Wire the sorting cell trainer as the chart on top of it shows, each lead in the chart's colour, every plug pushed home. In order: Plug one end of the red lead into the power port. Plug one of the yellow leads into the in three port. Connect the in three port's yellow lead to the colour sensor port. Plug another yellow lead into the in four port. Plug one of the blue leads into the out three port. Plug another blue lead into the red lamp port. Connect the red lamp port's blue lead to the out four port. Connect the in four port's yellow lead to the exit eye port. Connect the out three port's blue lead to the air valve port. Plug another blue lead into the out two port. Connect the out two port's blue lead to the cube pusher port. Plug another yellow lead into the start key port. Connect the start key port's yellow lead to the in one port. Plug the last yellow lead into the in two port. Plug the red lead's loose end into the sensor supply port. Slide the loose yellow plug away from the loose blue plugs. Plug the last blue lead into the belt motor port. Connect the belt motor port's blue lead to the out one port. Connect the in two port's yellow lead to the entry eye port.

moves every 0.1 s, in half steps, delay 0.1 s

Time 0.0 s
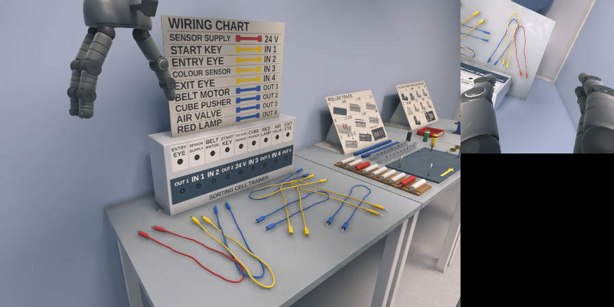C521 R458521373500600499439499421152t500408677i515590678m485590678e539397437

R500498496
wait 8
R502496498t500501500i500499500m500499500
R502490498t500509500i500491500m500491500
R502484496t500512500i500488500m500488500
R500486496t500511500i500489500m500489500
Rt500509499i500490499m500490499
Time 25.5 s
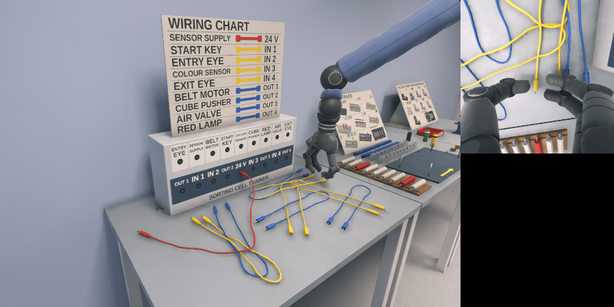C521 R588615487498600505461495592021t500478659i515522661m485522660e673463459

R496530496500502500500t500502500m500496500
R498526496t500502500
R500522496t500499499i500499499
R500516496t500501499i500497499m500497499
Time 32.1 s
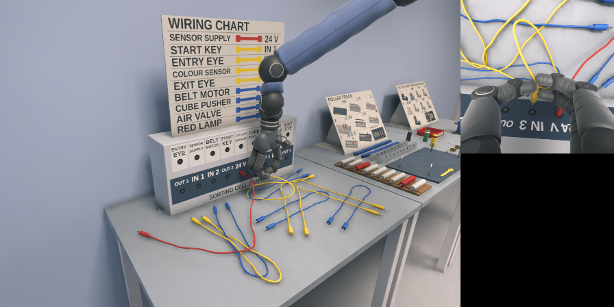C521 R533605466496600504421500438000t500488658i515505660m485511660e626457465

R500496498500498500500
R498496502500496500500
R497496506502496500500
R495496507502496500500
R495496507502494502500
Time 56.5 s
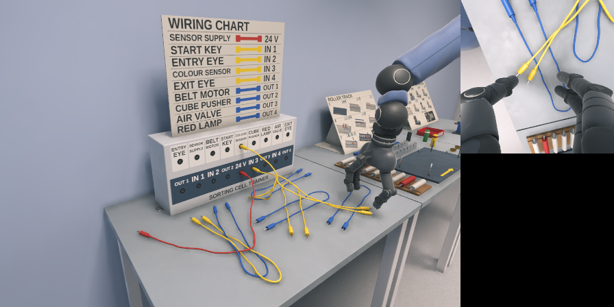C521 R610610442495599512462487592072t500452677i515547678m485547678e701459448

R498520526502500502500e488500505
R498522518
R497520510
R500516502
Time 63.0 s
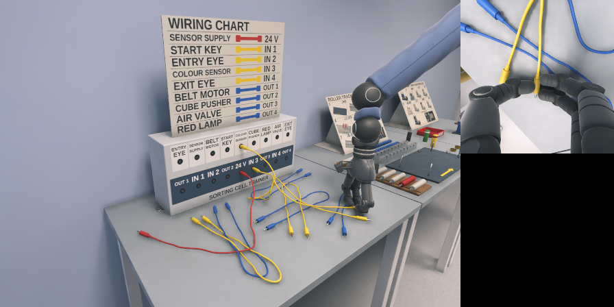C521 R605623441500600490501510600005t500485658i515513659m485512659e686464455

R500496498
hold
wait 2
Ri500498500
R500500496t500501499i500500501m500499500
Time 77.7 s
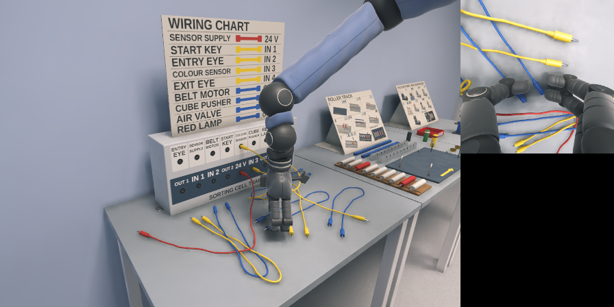C521 R535621417500600505504505400027t500475658i515525660m485524659e612475462

R500512498e496506498
R500508496
hold
R500502498
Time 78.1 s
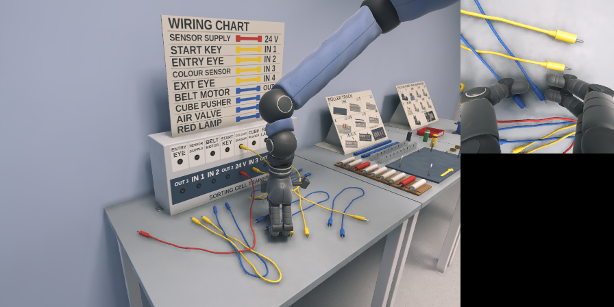C521 R535624417500600505504505400028t500474659i515524660m485524660e611475461

Rt500505500i500496500m500496500
Ri500495500m500495500
Rt500505500
Rt500503500i500496501m500496501
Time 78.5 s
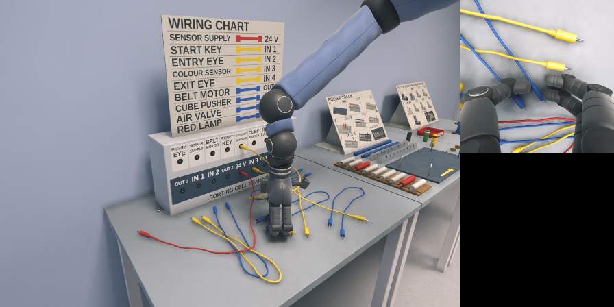C521 R535624417500600505504505400019t500478659i515520659m485520659e611476461

Rt500503500i500496501m500496501
Rt500503500i500496501m500496501
R502502498t500504499i500495500m500496500
Rt500500499i500495500m500495500
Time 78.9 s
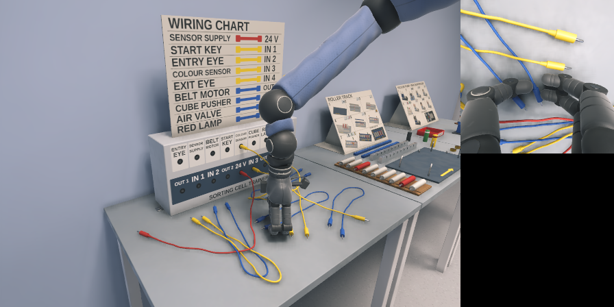C521 R535624417500600505504505400011t500482659i515515660m485516660e611476461

Rt500498500i500495501
Ri500496501m500496501
Ri500496501m500502501
Rt500501500i500499501m500501501
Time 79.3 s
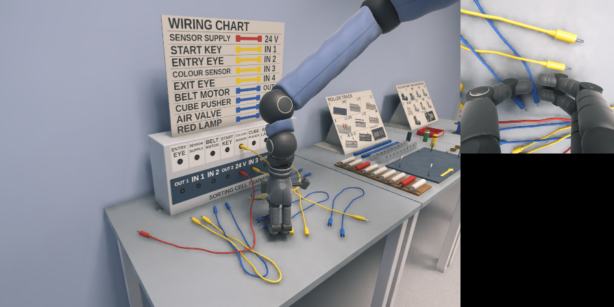C521 R535624417500600505504505400008t500480659i515510660m485512659e611476461

Rt500504499i500500499m500499500
Rt500506498i500499499m500497499
Rt500506497i500498498m500496498
Rt500506498i500496499m500496499
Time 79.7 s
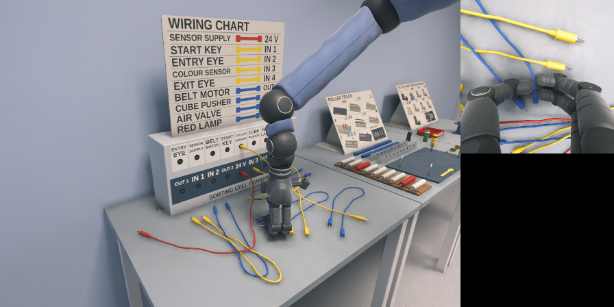C521 R535624417500600505504505400003t500484657i515508659m485511658e611476461

Rt500505498m500496499
hold
Rt500502499m500497500
Rt500501500i500499500m500498500
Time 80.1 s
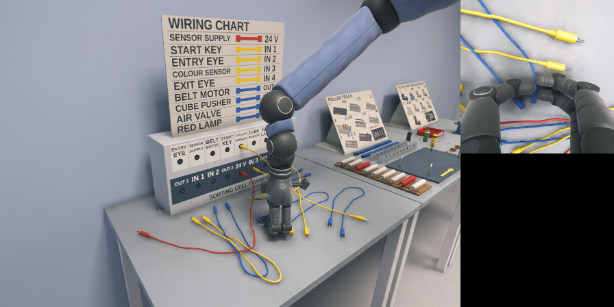C521 R535624417500600505504505400000t500486657i515507659m485510659e611476461

hold
hold
hold
hold
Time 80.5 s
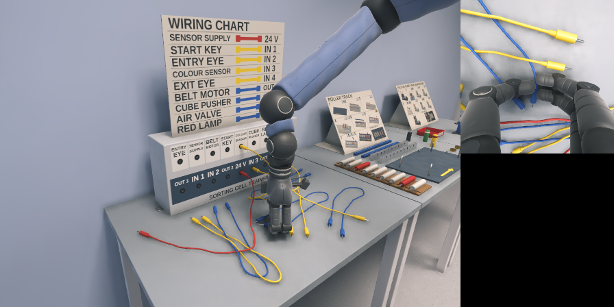C521 R535624417500600505504505400000t500485658i515507659m485510659e611476461

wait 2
R500492498
R500482498
R500466498m500497500
R500452496t500503499
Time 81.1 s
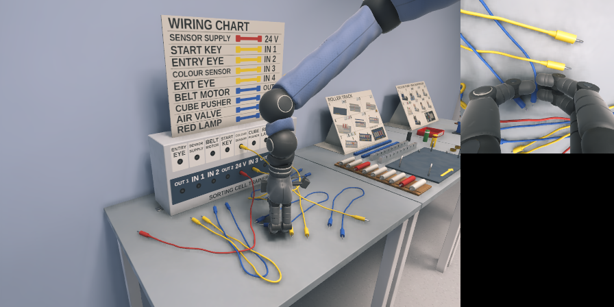C521 R535622417500600505504505400000t500485658i515506659m485510659e612474462

R500438496i500498499m500497499
R500430498t500504498m500496498e513458509
R504428504500502500500t500504498i500497499
R505428512500506500500t500505498i500497499m500495498
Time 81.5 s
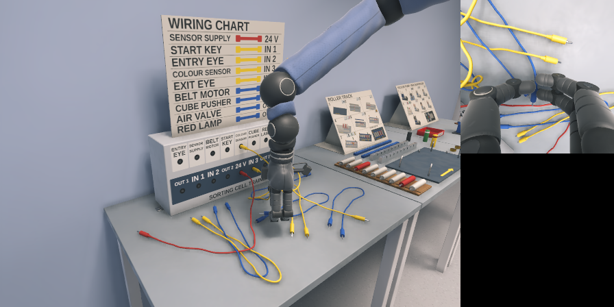C521 R535609417499600505504505400000t500486658i515506659m485509660e615466464

R513434529500514498500t500505497i500497499
R522440546498520498500t500506497i500496499m500494498
R530446568498528500500t500507496i500496498m500493497e573468507
R540452583498536502500i500496498e589468506
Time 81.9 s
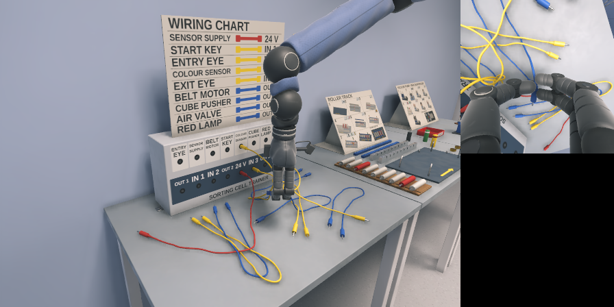C521 R539596425500600504492504400000t500486658i515505659m485509660e626459465

R543456595498540502500t500508495i500495497m500492496e591474502
R545464596498540502500e588484498
R543476597500540502500t500509495i500495497e580488497
R545490596500542502500i500495497m500491496e568498494
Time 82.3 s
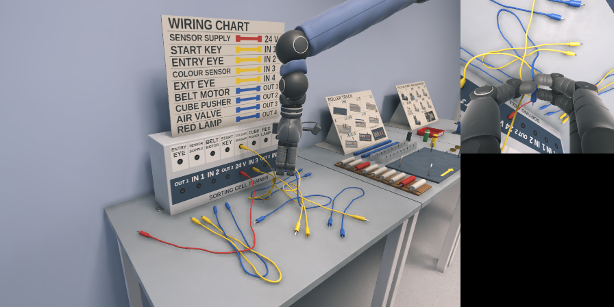C521 R547588445499600503465502406000t500486658i515504659m485509660e645454465

R543508597500542502500e556506493
R539522597500540504500t500510494i500494496m500490495e548508494
R528532590502538504500
R509532579502536502500t500511493i500493496m500489494
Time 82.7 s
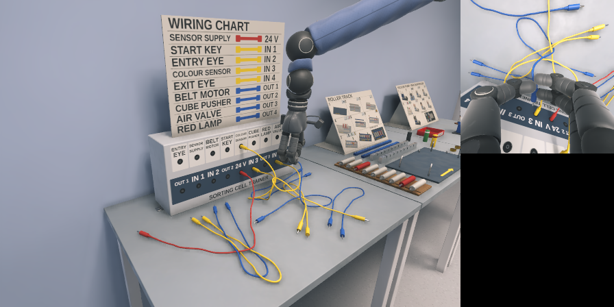C521 R556592466498600503439501421000t500487659i515503659m485509661e654456464

R483526556502530502500
R465524529502522502500
R454522504502512502500
R457524490
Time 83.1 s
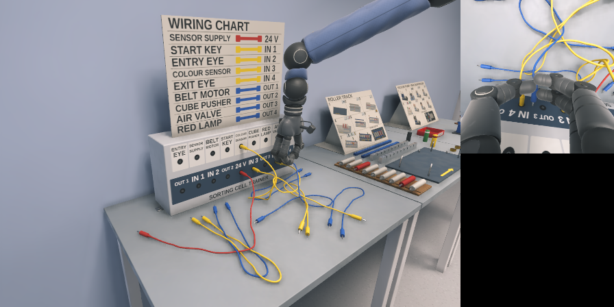C521 R552598477497600503424500435000t500487659i515503659m485509661e647459465

R467526487
R479524490
R487518493
R494510497
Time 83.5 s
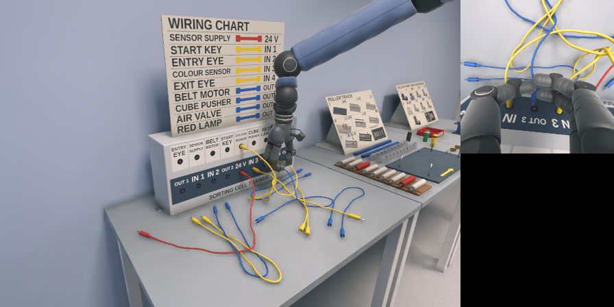C521 R545604475497600504424500435000t500487659i515502659m485509661e641462465

R498504498
R500500498
hold
hold
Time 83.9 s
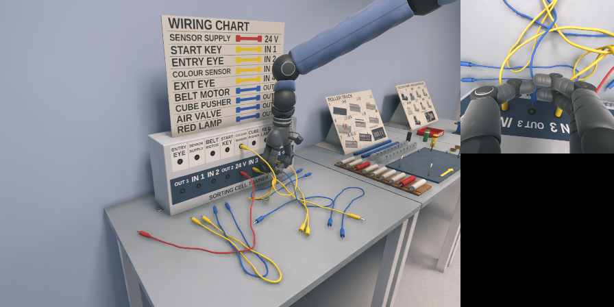C521 R545605475497600504424500435000t500487659i515502658m485509661e641463465

R498496500
R496496502500502500500
R494496505
R494496505e488500499
R492494505e488498499
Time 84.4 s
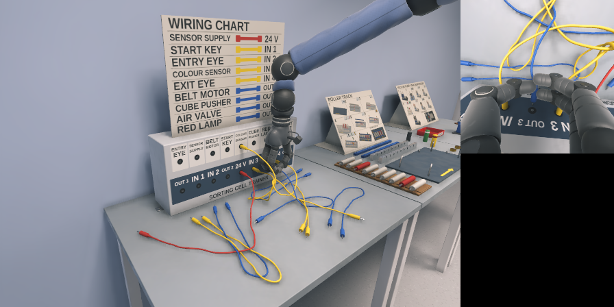C521 R544605476497600504423500436000t500487659i515502658m485509661e639463465

R493494507e490496501
R494498505
R494498505
R495500507
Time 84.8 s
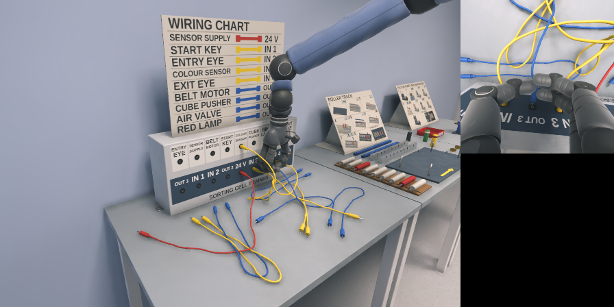C521 R542605478497600504423500436000t500487659i515502658m485509661e638462465

R496500504
R496498504
R497494506
R495494509
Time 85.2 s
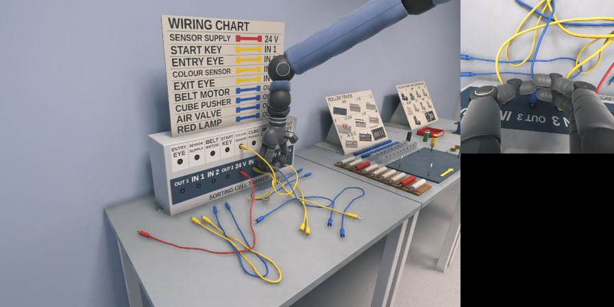C521 R541606479497600504423500436000t500487659i515502658m485509661e636463465

R495494511
R495496507
R496496504
hold
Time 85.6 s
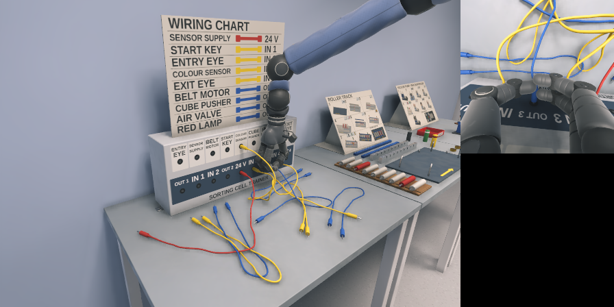C521 R541606481497600504423500436000t500487659i515502658m485509661e636463465

R500496498
hold
hold
hold
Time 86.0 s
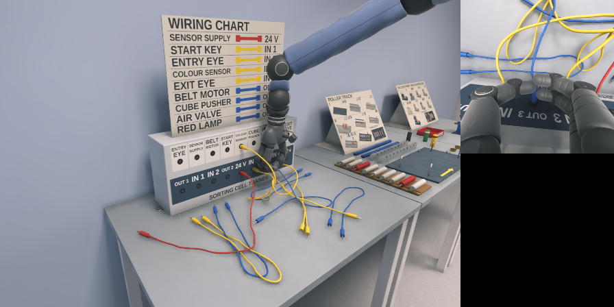C521 R541606481497600504423500436000t500487659i515502658m485509661e636463465

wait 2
R500494498
R498494498t500516490i500491495m500485492
R496494500500500502500t500518488i500489493m500483490
R492494505
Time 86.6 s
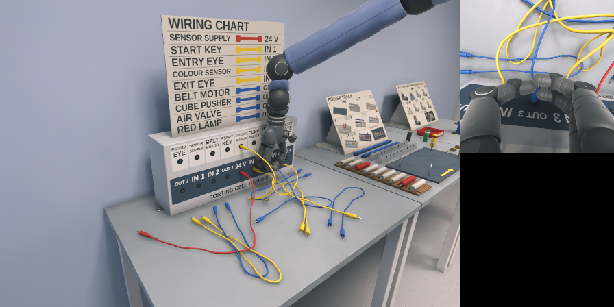C521 R541605480497600504423500436000t500487659i515502658m485509661e636463465

R491494509t500519487i500488492m500482489
R489494511
R489494513
R489496513
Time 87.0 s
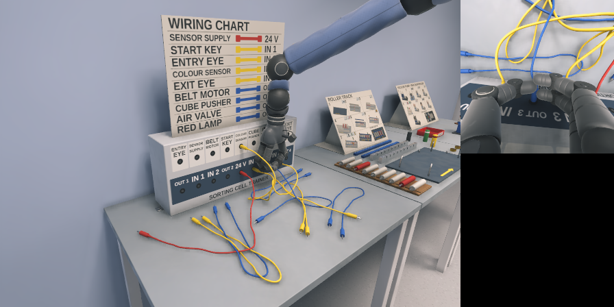C521 R540605481496600504423500436000t500488659i515502659m485510661e635463465

hold
hold
hold
hold
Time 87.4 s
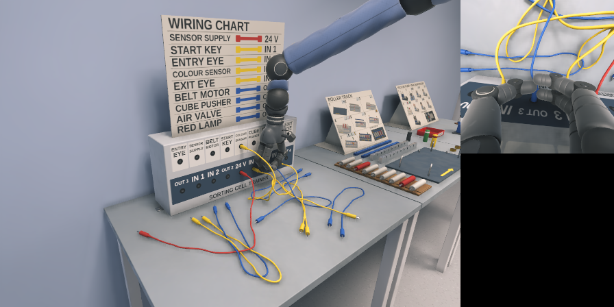C521 R540605482496600504423500436000t500488659i515502659m485510661e635463465

R493494507m500482489
R492494505t500513491i500494495m500488492
R494494503t500502497i500506500m500499497
R496494500t500494500i500514501m500507499
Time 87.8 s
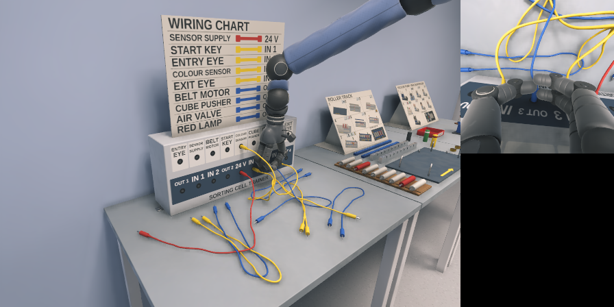C521 R540605482496600504423500436000t500488659i515502659m485510661e635463465

R496492500t500492500i500515502m500508499
R498488498t500492501i500513502m500508500
R500480496502504500500t500494501i500505501m500504500
R505472489500508500500t500495500m500501500
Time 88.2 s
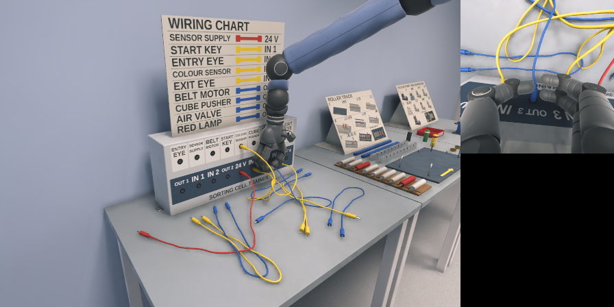C521 R540605482496600504423500436014t500481659i515518660m485518660e636462465

R518466472500516498500t500500499
R533464463500526496500t500498500i500503500m500503500
R547470462500540496500t500490501i500512500m500512500
R562478470497550494500t500483504i500520505m500520506e542496496
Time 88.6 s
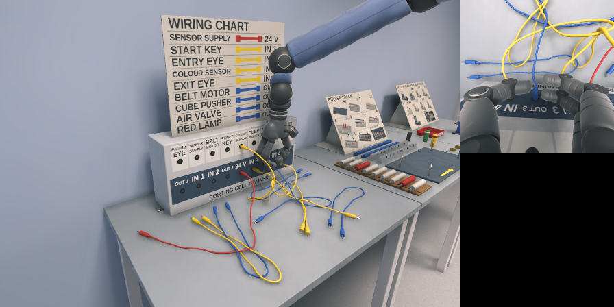C521 R544598477498600504414501448018t500478658i515519660m485519660e643461465

R576488493495554494500t500481512i500526518m500525518e548496496
R582496517495556494500t500481517i500519517m500519517e550496495
R590506536495558494500
R591502548495558494500t500494507
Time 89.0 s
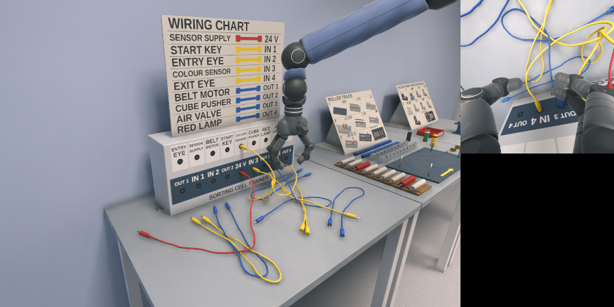C521 R560597477503600502401503486068t500455673i515546677m485546677e655460464

R595508552494558497500
R593510552496558496500
R595514552496558496500t500500499e549506488
R589516550494558497500e539504488
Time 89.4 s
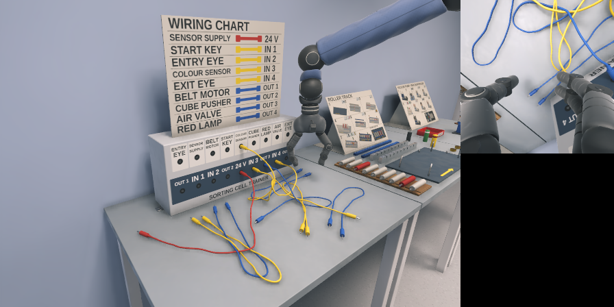C521 R580599488505600496404506528072t500452677i515547678m485547678e667461461

R575520553494558499500e525510492
R555526553496556498500e510518495
R533528549498548498500e490522501
R516526541498538500500e476520506
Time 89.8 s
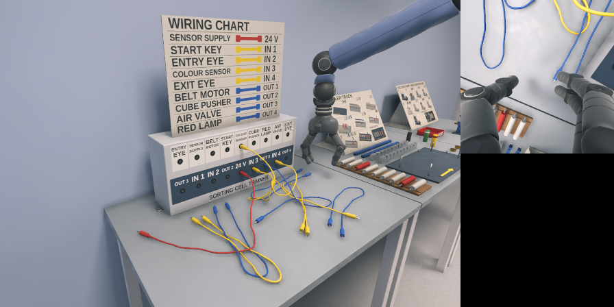C521 R594605500504599490424509564072t500452676i515546678m485547678e671463460

R500518526498524500500
R495512512500514500500
hold
R500500500
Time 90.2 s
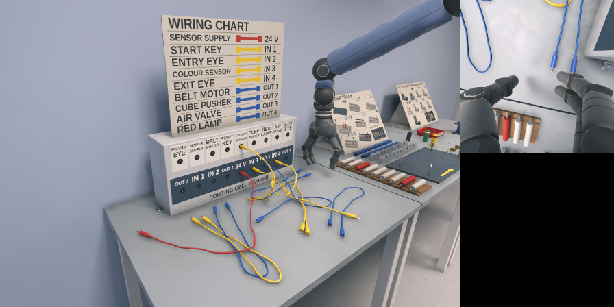C521 R594609505502599487435511575072t500452676i515546678m485547678e668465461

hold
R500496498500502500500
R500496498
hold
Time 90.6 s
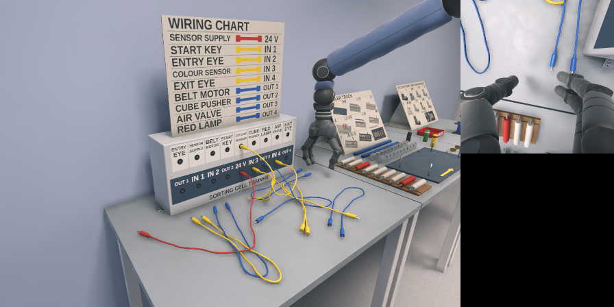C521 R594609506502599487436511576072t500452676i515546678m485547678e668465461

hold
hold
R493500495502498500500
R485506489
R477514486504500498500
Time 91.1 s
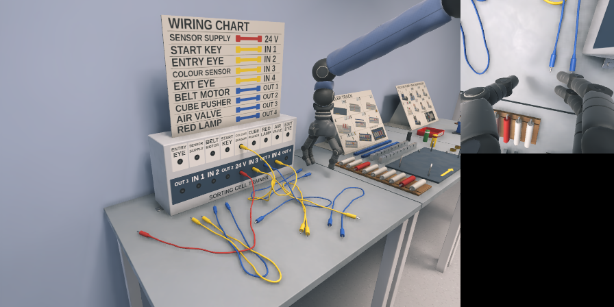C521 R593610505502599488435510576072t500452676i515546678m485547678e667466461

R473518486504500498500
R479522488504498498500
R491522491
R497518494
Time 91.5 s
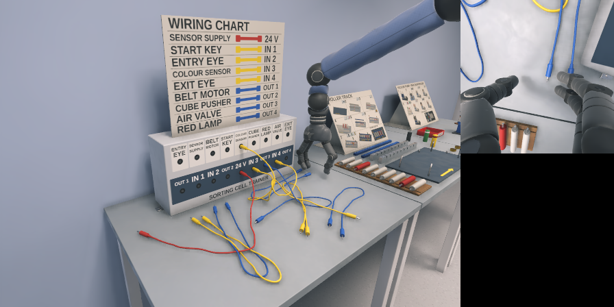C521 R589615503504599490435510575072t500452676i515546678m485547678e662469461

R500510496
R505504489
R510500481
R514498473
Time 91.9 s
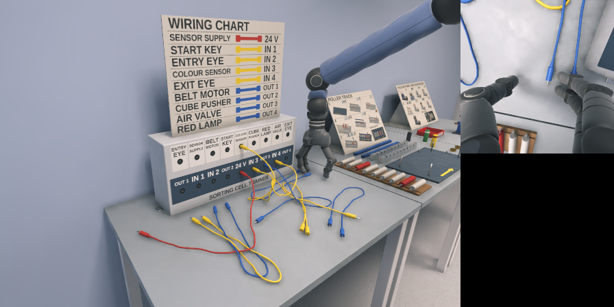C521 R589618502504599490435510575072t500452676i515546678m485547678e663469461

R515498467
R517498464
R515498465
R511498465
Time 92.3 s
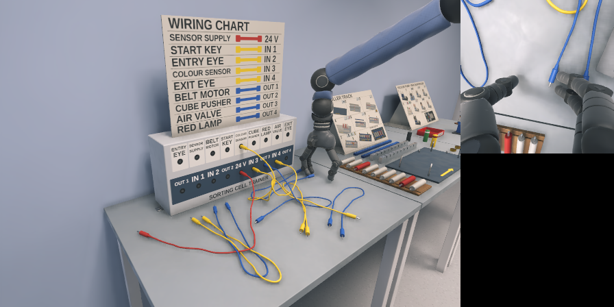C521 R593618496504600491435509575072t500452676i515547678m485547678e669469460

R511496465
R509490471
R505480484
R496474504e494490503
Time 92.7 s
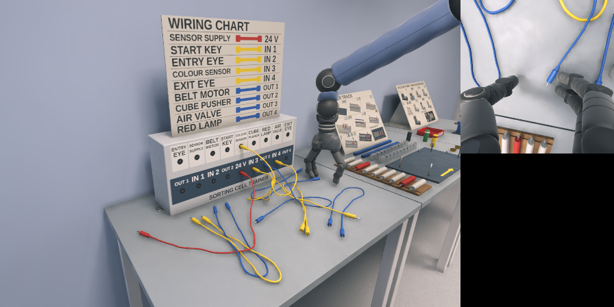C521 R594617490504600491435509575072t500452676i515547678m485547678e673468459

R490472525e479492508
R482478546
R477486558
R475492558
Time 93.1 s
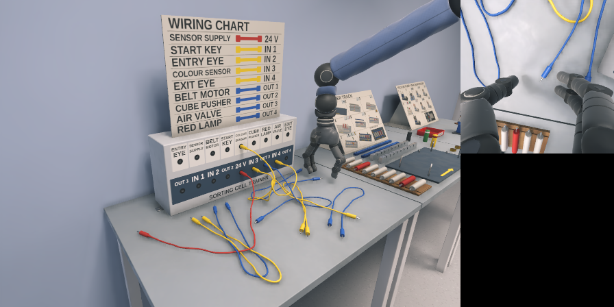C521 R592612497504599490435510575072t500452676i515546678m485547678e667467461

R475494555
R472496549
R476498542
R479500530
